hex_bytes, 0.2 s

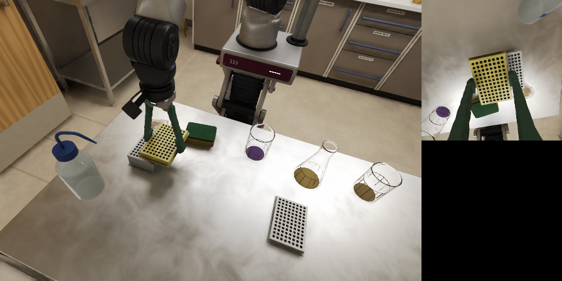R -88 441 375, 0 100 0, -94 0 34, 79. Camera 1409, 6 75 66, 100 -7 0

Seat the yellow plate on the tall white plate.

7CD98E81C800800800474
